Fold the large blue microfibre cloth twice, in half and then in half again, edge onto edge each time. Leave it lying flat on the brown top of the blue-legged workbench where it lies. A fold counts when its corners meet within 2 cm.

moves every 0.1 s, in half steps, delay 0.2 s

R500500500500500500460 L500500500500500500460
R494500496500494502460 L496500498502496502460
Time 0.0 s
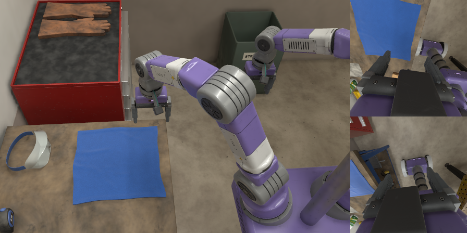C550 R581709464500600500600500510094e634626418 L490706426500600500600500510094e532618372

R486502490502486504460 L490502494502488502460
R476504480504478504460 L480504488504478504500
R464506470506470506460 L472508482506472506460
R454510462508466508469 L464512478508470508460
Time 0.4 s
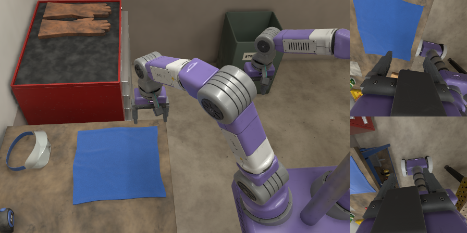C550 R577710461497600502597502522054e634626417 L486707424497600502598502522064e532618371

R448514456508466508500 L460516474508470508473
R444518451506466508500 L454520472506470508500
R438522447506464508500 L452524470506470506500
R433526443506464508500 L448528468506470506500
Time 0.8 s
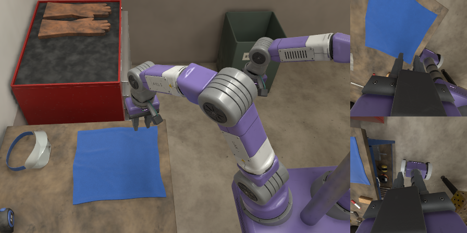C550 R567713453491599505589506544030e632625415 L479710419491599506591506541030e532618369

R431528439506466508500 L446530465508468508500
R429530437506466508500 L444532463508468508500
R429532435506466508500 L442534461506470508500
R427534435506466508500 L440536461506470508500
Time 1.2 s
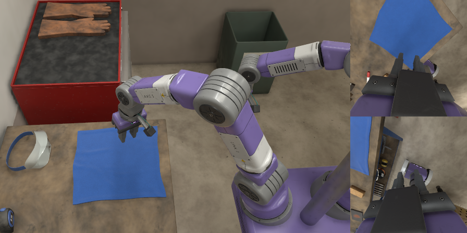C550 R552719439484598506574508567030e624627413 L467717411485598508578507562030e529620370

R425536435506466510500 L440538461506470508500
R425536435506466510500 L440540459506470508500
R425536433506466508500 L442540461508470508500
R427538433506466508500 L442540461508470508500
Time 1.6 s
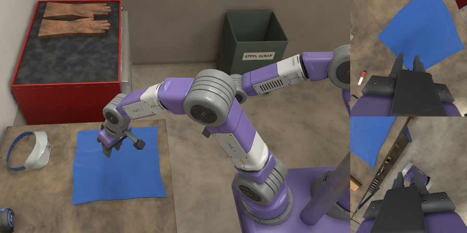C550 R535727425476597505553509584030e613632411 L454725403477597508562508578030e523624374

R429540435506466508500 L442542461506470508500
R429540437506466508500 L444544463506470508500
R433540441506466510500 L446542463508470508500
R437540441506466510500 L450542466508468508500
